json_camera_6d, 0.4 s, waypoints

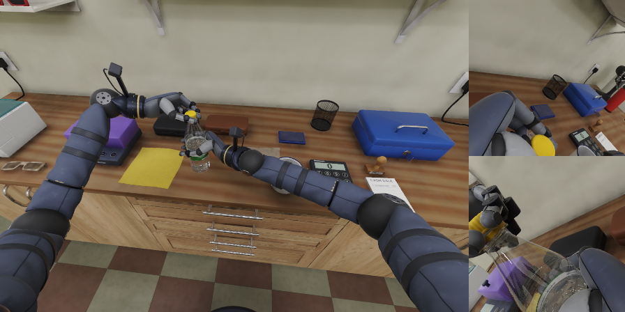R -154 -32 624, -98 18 7, -8 -72 69, 28, tips 15 14 124, 21 64 124, 4 51 125, -12 59 120, -27 84 109. L -101 -105 544, 85 52 -6, -44 65 -62, 3, tips 15 -31 123, 18 -49 122, 6 -48 63, -10 -41 57, -22 -41 51. Camera 1367, 0 -69 -72
{"right": {"position": [-0.154, -0.032, 0.624], "rotation": [-0.170, -0.673, -0.720, -0.081, -0.719, 0.690], "gripper": 0.028, "thumb": [0.015, 0.014, 0.124], "index": [0.021, 0.064, 0.124], "middle": [0.004, 0.051, 0.125], "ring": [-0.012, 0.059, 0.120], "little": [-0.027, 0.084, 0.109]}, "left": {"position": [-0.101, -0.105, 0.544], "rotation": [0.286, -0.556, -0.780, -0.441, 0.647, -0.623], "gripper": 0.003, "thumb": [0.015, -0.031, 0.123], "index": [0.018, -0.049, 0.122], "middle": [0.006, -0.048, 0.063], "ring": [-0.010, -0.041, 0.057], "little": [-0.022, -0.041, 0.051]}}

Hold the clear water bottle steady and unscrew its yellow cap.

{"right": {"position": [-0.154, -0.033, 0.624], "rotation": [-0.173, -0.672, -0.720, -0.067, -0.721, 0.689], "gripper": 0.009, "thumb": [0.016, 0.029, 0.123], "index": [0.021, 0.059, 0.122], "middle": [0.005, 0.040, 0.120], "ring": [-0.012, 0.057, 0.120], "little": [-0.027, 0.083, 0.109]}, "left": {"position": [-0.101, -0.112, 0.550], "rotation": [0.312, -0.671, -0.672, 0.053, 0.719, -0.693], "gripper": 0.000, "thumb": [0.023, -0.075, 0.098], "index": [0.025, -0.019, 0.100], "middle": [0.006, -0.046, 0.064], "ring": [-0.010, -0.043, 0.056], "little": [-0.021, -0.041, 0.051]}}
